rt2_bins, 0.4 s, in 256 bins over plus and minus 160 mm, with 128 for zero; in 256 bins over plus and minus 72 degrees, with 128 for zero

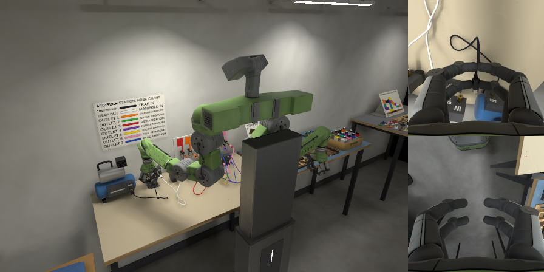R 17 -511 195, 0 0 -100, 100 -8 0, 25, tips 18 -21 131, 18 21 130, -18 21 131, -18 -21 131. L 504 373 144, 0 0 -100, -25 97 0, 0, tips 18 8 130, 18 -5 130, -18 -12 129, -18 12 129. Base. Camera -776 668 982, 81 -43 -39, -48 -88 -3

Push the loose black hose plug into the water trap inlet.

0 128 128 128 128 128 128 204 128 128 128 128 128 128 128 128 128 128 128 128 157 117 104 128 128 107 255 128 128 128 128 128 128 128 128 128 128 128 128 128 128 128
